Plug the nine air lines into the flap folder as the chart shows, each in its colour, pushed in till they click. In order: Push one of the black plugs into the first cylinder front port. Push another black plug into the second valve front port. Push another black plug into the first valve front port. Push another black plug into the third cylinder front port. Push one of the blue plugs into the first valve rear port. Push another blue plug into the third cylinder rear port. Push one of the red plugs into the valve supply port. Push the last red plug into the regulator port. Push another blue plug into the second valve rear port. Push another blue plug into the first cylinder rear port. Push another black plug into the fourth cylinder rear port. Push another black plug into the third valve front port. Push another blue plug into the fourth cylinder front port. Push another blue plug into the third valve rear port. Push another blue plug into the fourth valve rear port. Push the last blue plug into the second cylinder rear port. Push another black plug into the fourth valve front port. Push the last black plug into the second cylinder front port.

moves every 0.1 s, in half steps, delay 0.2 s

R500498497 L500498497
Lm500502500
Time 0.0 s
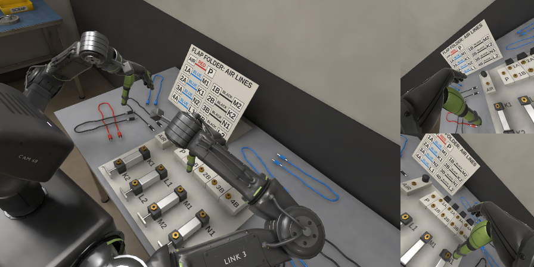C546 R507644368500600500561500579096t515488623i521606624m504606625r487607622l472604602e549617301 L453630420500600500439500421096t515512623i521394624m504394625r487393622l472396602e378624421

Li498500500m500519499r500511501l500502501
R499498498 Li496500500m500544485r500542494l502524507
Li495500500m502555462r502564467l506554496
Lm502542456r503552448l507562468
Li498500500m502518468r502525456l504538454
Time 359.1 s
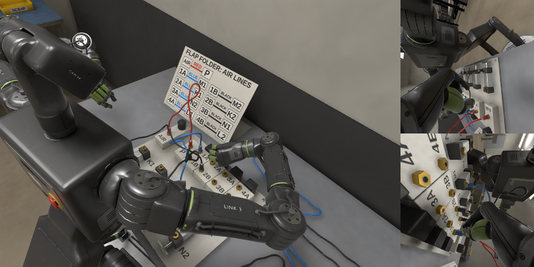C546 R521682401454562564419500442000t512540625i517550625m506543574r490540566l479539559e552638315 L422653437561579492513500599013t515473624i515433625m506456574r490459566l479461560e331619440

Rt507532485i506471484
Rm500500497r500500497
Rt510526487i505476486m500500497r500500497l500500498
R502496496497502500500m500500498
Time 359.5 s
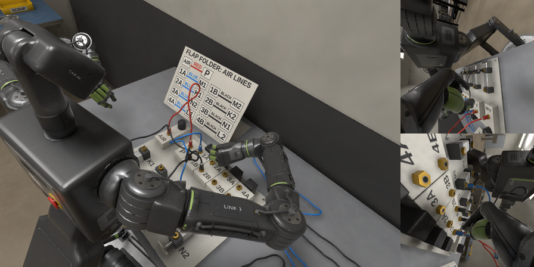C546 R521682401454562564419500442000t508551621i519539621m506544571r490540563l479539557e552638315 L422653437561579492513500599013t515473624i515433625m506456574r490459566l479461560e331619440

R516486488487508500500t508509495i501496497m500499499r499500500
R530478482477514501500t506488502i497516504m500499502r500500502l500500502
R536476480472516501500t504476504i496526506m500499504
R534476479469516500500t504477504i497523505r500500502
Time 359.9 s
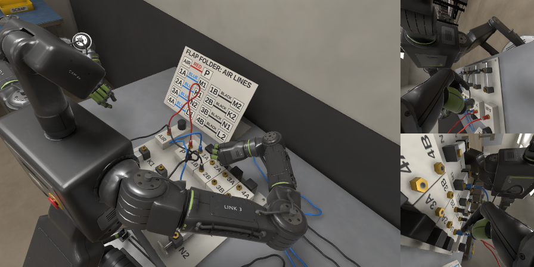C546 R523680399457566562416496445000t509552620i519538620m506544570r490540561l479539555e552637314 L422653437561579492513500599013t515473624i515433625m506456574r490459566l479461560e331619440

R534476476472516501500t504477505i497525506r500500502l500500502
R533480474472518501500t505488502i498514502r500500502
R532482473472518501500r500500502l500500502
R532486470472518501500
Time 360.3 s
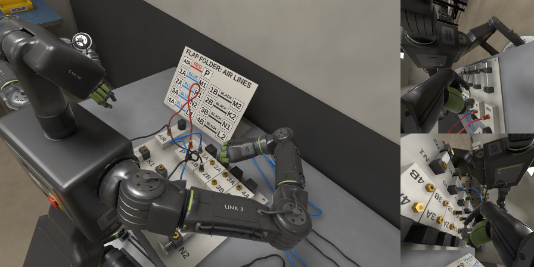C546 R531676394463578551410485459009t512529624i516562625m506544574r490540564l479539558e553633313 L422653437561579492513500599013t515473624i515433625m506456574r490459566l479461560e331619440

R529488467472518501500
R528492465472518501500r500500501
R527494464472518501500
R527496464472518501500
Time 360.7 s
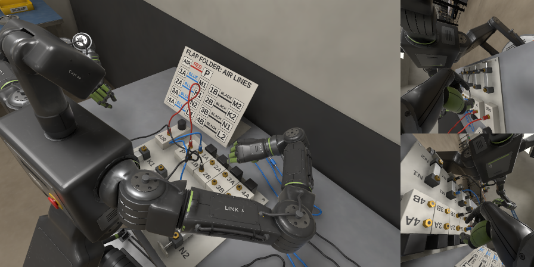C546 R539674387469588537406477476015t515526624i515567625m506544574r490540566l479539559e553630310 L422653437561579492513500599013t515473624i515433625m506456574r490459566l479461560e331619440

R526500462473518499500
R524502461473518499500
R523506459472518501500
R523508459472520501500
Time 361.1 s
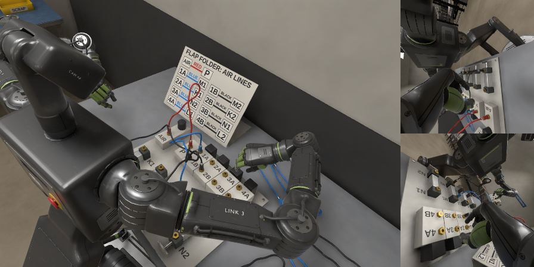C546 R545674379473594522404473494015t515526624i515567625m506544574r490540566l479539559e553628307 L422653437561579492513500599013t515473624i515433625m506456574r490459566l479461560e331619440

R520510462472520501500
R517512462474520501500e498490486
R516514460474520501500
R517516462473520499500
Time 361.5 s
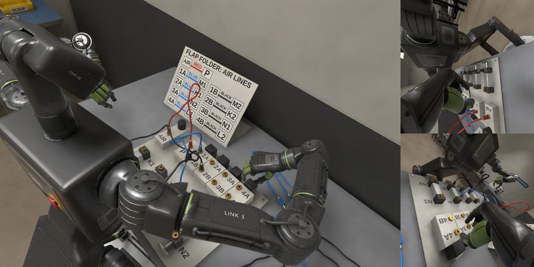C546 R550676370474596505405473515015t515526624i515567625m506544574r490540566l479539559e552628304 L422653437561579492513500599013t515473624i515433625m506456574r490459566l479461560e331619440

R514520461472520501500
R513520463473520502500
R511522464474520501500
R510524465474520501500
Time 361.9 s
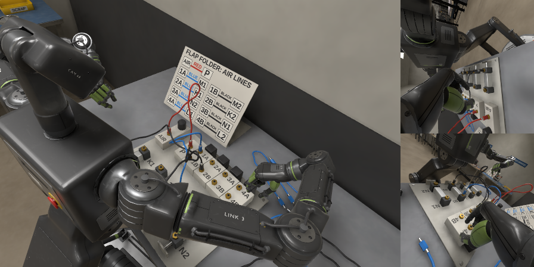C546 R553681361473596490409478534015t515526624i515567625m506544574r490540566l479539559e552627300 L422653437561579492513500599013t515473624i515433625m506456574r490459566l479461560e331619440

R508526464474520501500
R508526464474520501500
R510526465474522501500
R508528467474522501500
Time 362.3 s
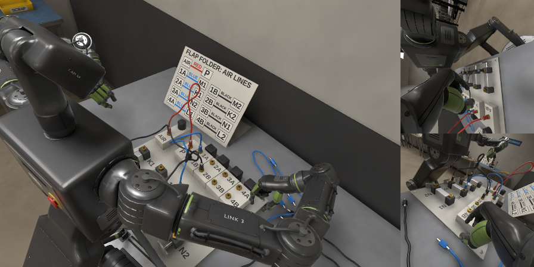C546 R556686353469592475416485552015t515526624i515567625m506544574r490540566l479539559e551628298 L422653437561579492513500599013t515473624i515433625m506456574r490459566l479461560e331619440

R508530467474520501500
R507530468476520502500
R502530475483514502500
R498530483492506499500
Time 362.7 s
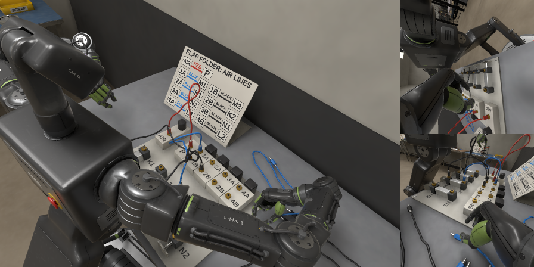C546 R558693345463585463425496566015t515526624i515567625m506544574r490540566l479539559e551629297 L422653437561579492513500599013t515473624i515433625m506456574r490459566l479461560e331619440

R495530491
R495528494
R496516495
hold
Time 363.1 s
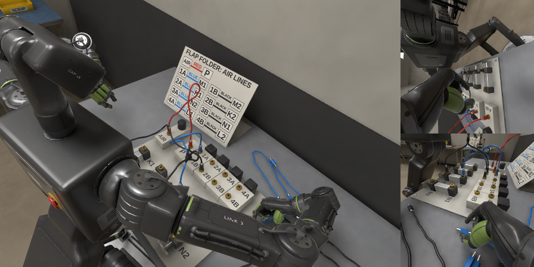C546 R558700342461583460429500570015t515526624i515567625m506544574r490540566l479539559e550631297 L422653437561579493513500599013t515473624i515433625m506456574r490459566l479461560e331619440

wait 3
R498498501
R498496501
hold
hold
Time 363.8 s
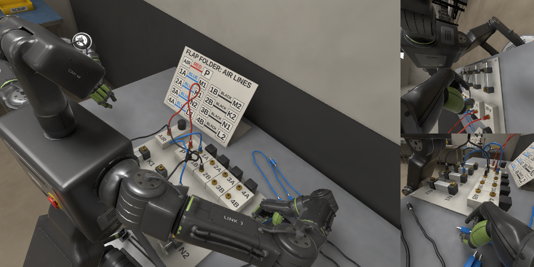C546 R557701341461583460429500570015t515526624i515567625m506544574r490540566l479539559e550632297 L422653437561579492513500599013t515473624i515433625m506456574r490459566l479461560e331619440

R499500498
R498510501
R498518501
R498516501
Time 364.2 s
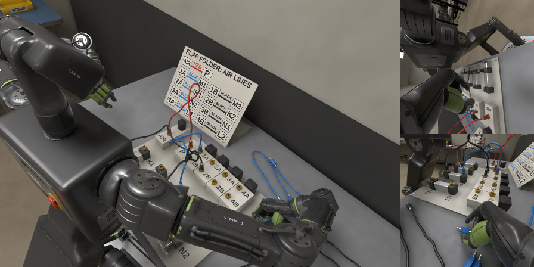C546 R557701342461583460429500570015t515526624i515567625m506544574r490540566l479539559e550632297 L422653437561579492513500599013t515473624i515433625m506456574r490459566l479461560e331619440

R498512501
R497508500
R499506498e503496503
hold
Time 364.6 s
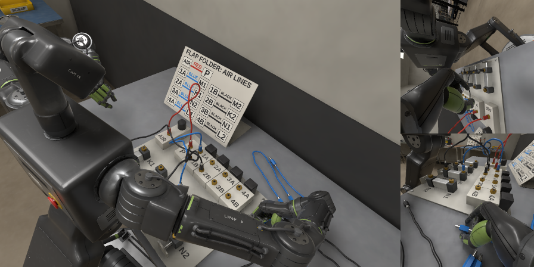C546 R557705342461583460429500570015t515526624i515567625m506544574r490540566l479539559e550634299 L422653437561579492513500599013t515473624i515433625m506456574r490459566l479461560e331619440

Rt499504500i500496500
hold
Ri500495500
Rt499504500i500495500
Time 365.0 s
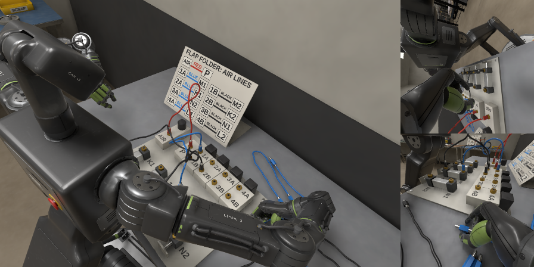C546 R557705342461583460429500570013t516527624i515566625m506544574r490540566l479539559e551633299 L422653437561579493513500599013t515473624i515433625m506456574r490459566l479461560e331620440

Ri500494500
Rt499503500i500494500
Rt499504500i500493499
Rt499504500i501493499
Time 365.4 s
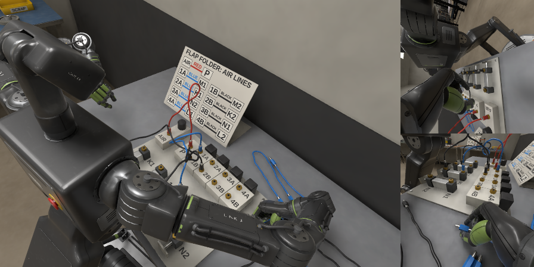C546 R557705342461583460429499570007t516531624i516561626m506544574r490540566l479539559e551633300 L422653437561579492513500599013t515473624i515433625m506456574r490459566l479461560e331620440

Rt499500500i500497499
R499504496t500511496i502487495m500500499r500500499l500500499
R499498496t501522491i504476489m500500497r500500497l501500497
R500486494t502531486i506469484
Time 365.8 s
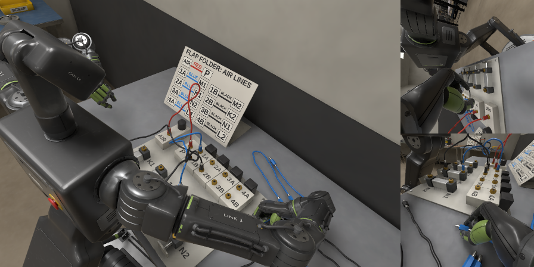C546 R557705342461583460429500570004t516532624i516558626m506544574r490540566l479539559e551633300 L422653437561579492513500599013t515473624i515433625m506456574r490459566l479461560e331620440

R502468499t502525490i504475488m500500497r500500497
R504452505i502482491m500500497r500500497l500500498
R505452506t503516494m500500497r500500497l500500498
R503472503t503517493i503482491m500500497r500500497l500500498
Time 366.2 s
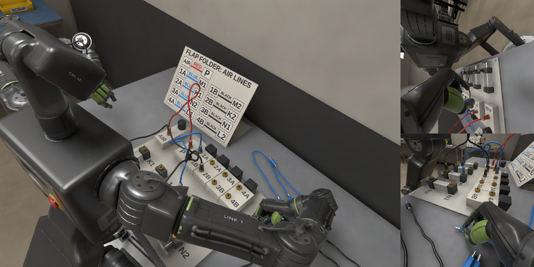C546 R558701342461583460429500570000t515541622i518549623m506544570r490540563l479539556e551632298 L422653437561579492513500599013t515473624i515433625m506456574r490459566l479461560e331620440

Rt500499503i499503503m500500505r500500505l500500504
Ri499502502l500500505
Rt501501502i500501501
R499504498497502503500t501494500i499510500
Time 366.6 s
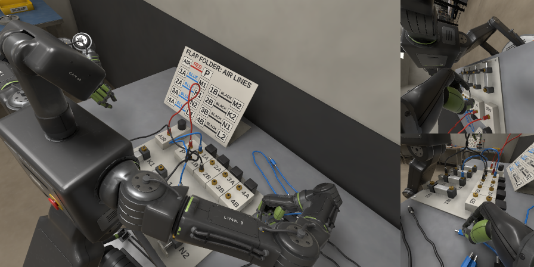C546 R558696343461583460429500570000t514539624i517551625m507543571r491540563l479539557e551630297 L422653437561579492513500599013t515473624i515433625m506456574r490459566l479461560e331620440

R497512497491502508500i499509500
R496520495488500513500t500490500i498511500
R496522495488500513500t500492500i499508500
R497522497489500509500t500494500
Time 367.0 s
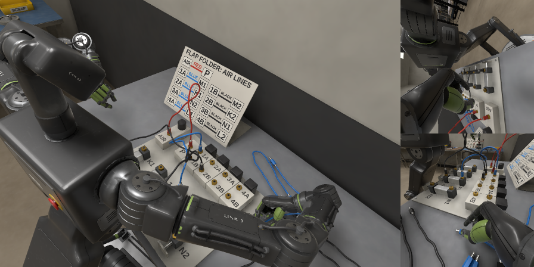C546 R558698342457579457429500571002t515535624i516559625m507544574r490540566l479539560e551631299 L422653437561579493513500599013t515473624i515433625m506456574r490459566l479461560e331620440

R499524498
R497520500
R499512498
R499508498
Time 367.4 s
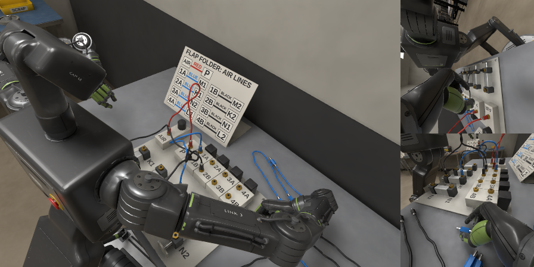C546 R558703342452574452429500571012t515528624i515566625m507544574r490540566l479539560e552636305 L422653437561579492513500599013t515473624i515433625m506456574r490459566l479461560e331620440

R499506498
R499504498
hold
hold
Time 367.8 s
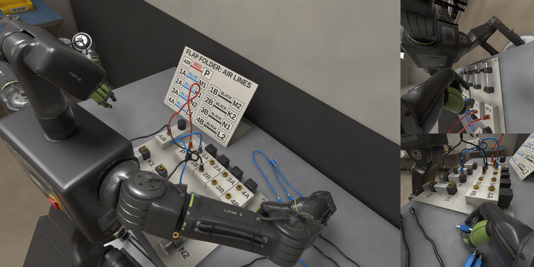C546 R558705342453574452429500571013t515527624i515566625m507544574r490540566l479539560e551637306 L422653437561579493513500599013t515473624i515433625m506456574r490459566l479461560e331620440

hold
Rt499506500i500495500
hold
Ri500495500
Rt500505500i501494500
Rt500505500i501495500
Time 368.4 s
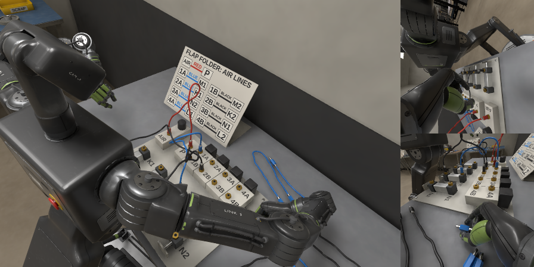C546 R558705342453574452429500570008t516531625i515563626m507544574r490540566l479539560e551637306 L422653437561579492513500599013t515473624i515433625m506456574r490459566l479461560e331620440

Rt499503500i500499500
Rt500505498i501494498r500500499
Rt500511496i502489496m500500497r500500497l500500498
Rt500515494i502485494
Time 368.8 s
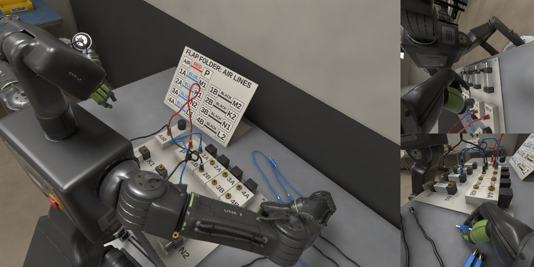C546 R558705342453574452429500571004t516533625i516560626m507544574r490540566l479539560e551637306 L422653437561579492513500599013t515473624i515433625m506456574r490459566l479461560e331620440

Rt500510497i501490497m500500497r500500497l501500497
Rt500505498i501494498m500500497r500500497
R499496498m500500497l501501498
R499494498t500506498m500500497r500500497l500500498
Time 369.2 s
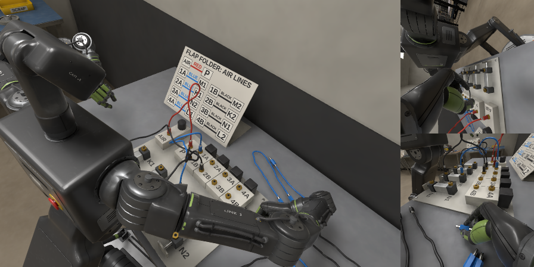C546 R558705342453574452429500571002t516535624i516558625m507544571r491540563l479539557e551637306 L422653437561579492513500599013t515473624i515433625m506456574r490459566l479461560e331620440

R499490498m500500497l500500498
R497488500i500496499m500500497r499501498l500500498
R497486500
R500486500l500501499
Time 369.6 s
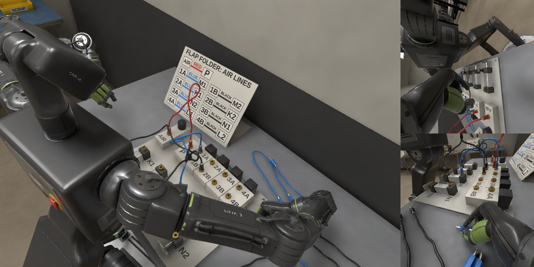C546 R558704342453574452429500571000t516537623i517555624m507544567r491540560l479539554e551637306 L422653437561579492513500599013t515473624i515433625m506456574r490459566l479461560e331620440

R500490500i500499500r500501499
R499494498t500502500i501497499m500500499l500501499
Rt499499502i500500502m499499509r500499507l500499506
hold
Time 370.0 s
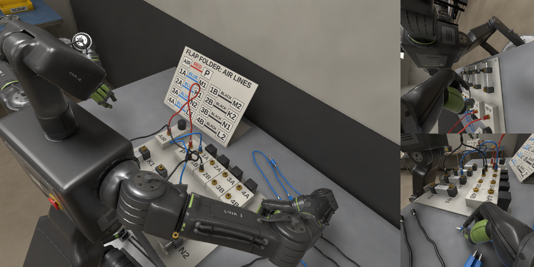C546 R558702342453574452429500571000t516539623i517553624m507544565r490541559l479540553e552636305 L422653437561579492513500599013t515473624i515433625m506456574r490459566l479461560e331620440

Rt499501501i500498501
Rt500490500i498512500m500501502
Ri498514500
Ri498513500
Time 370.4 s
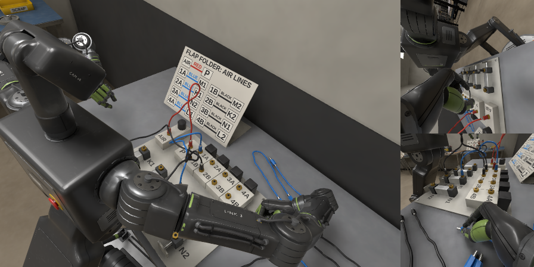C546 R558702342453574452429500571000t515539624i517553626m506543574r490540566l478539559e552635305 L422653437561579492513500599013t515473624i515433625m506456574r490459566l479461560e331620440

Ri500504499
hold
hold
R499502498501500502500
R499508498505500503500
